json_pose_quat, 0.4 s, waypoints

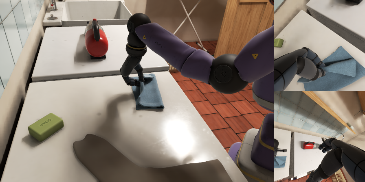R 485 37 479, 0 0 -100, 100 0 0, 83, tips 17 -11 104, 26 92 107, 7 92 107. L 524 232 46, -39 -36 -85, -63 -57 53, 0, tips 17 -31 106, 26 -46 107, 7 -46 107. Camera 192 811 452, 42 -72 -56, -85 -52 4
{"right": {"position": [0.485, 0.037, 0.479], "rotation": [0.000, -0.707, -0.707, 0.001], "gripper": 0.083, "thumb": [0.017, -0.011, 0.104], "index": [0.026, 0.092, 0.107], "middle": [0.007, 0.092, 0.107]}, "left": {"position": [0.524, 0.232, 0.046], "rotation": [0.253, 0.878, -0.391, -0.109], "gripper": 0.000, "thumb": [0.017, -0.031, 0.106], "index": [0.026, -0.046, 0.107], "middle": [0.007, -0.046, 0.107]}}

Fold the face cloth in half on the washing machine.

{"right": {"position": [0.486, 0.036, 0.479]}, "left": {"position": [0.533, 0.240, 0.033], "rotation": [0.276, 0.875, -0.381, -0.117], "thumb": [0.018, -0.045, 0.102], "index": [0.026, -0.039, 0.104], "middle": [0.007, -0.042, 0.105]}}
